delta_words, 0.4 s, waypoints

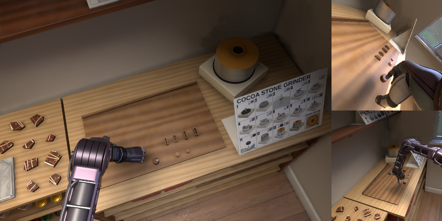R -198 1063 347, 0 100 0, 96 0 30, 29, tips 12 11 104, 13 68 105, 5 37 63, -9 34 56, -18 33 50. Base. Camera 1156, -6 88 47, 100 7 0

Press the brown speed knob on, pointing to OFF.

R right 63 down 21 near 4 cw 15 open 1t500500500i500500500m500500500r500500500l501500500 B500500500
